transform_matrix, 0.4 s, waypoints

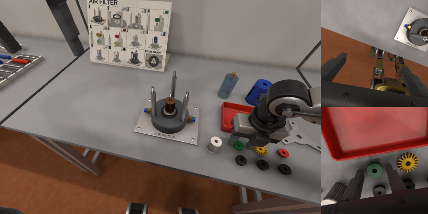R 327 -231 19, 0 0 -100, -14 -99 0, 44. L 331 229 314, 0 0 -100, 0 -100 0, 110. Base. Head 5 50. Camera 117 7 427, 64 6 -77, 9 -100 0
right matrix: 0.990 -0.142 0.004 0.327 -0.142 -0.990 -0.003 -0.231 0.004 0.002 -1.000 0.019; gripper: 0.044
left matrix: 1.000 0.000 -0.001 0.331 0.000 -1.000 -0.001 0.229 -0.001 0.001 -1.000 0.314; gripper: 0.110
base: 0.000 0.000 0.000
head: 0.086 0.873

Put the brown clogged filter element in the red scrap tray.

right matrix: 0.990 -0.143 0.004 0.335 -0.143 -0.990 -0.004 -0.213 0.004 0.003 -1.000 0.166
head: 0.086 0.871
